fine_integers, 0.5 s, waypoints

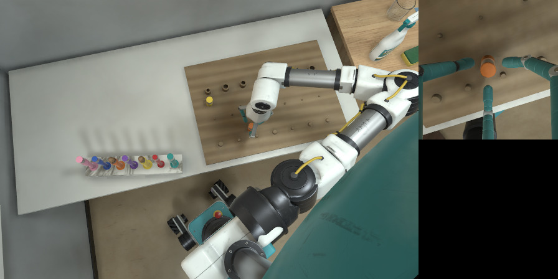R 274 -355 61, -1 0 -100, -97 -22 0, 46, tips 0 -29 200, 26 15 200, -26 14 200. Base. Camera 91 1 1212, 20 -16 -97, -62 -79 0
27412,-35546,6134,24550,-19567,-81,4629,0,-2937,19967,2580,1504,19975,-2560,1447,19991,0,0,0

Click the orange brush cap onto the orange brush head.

27426,-35536,2540,24561,-19569,-55,4603,0,-2943,19964,2506,1455,19975,-2571,1444,19985,4,-13,2
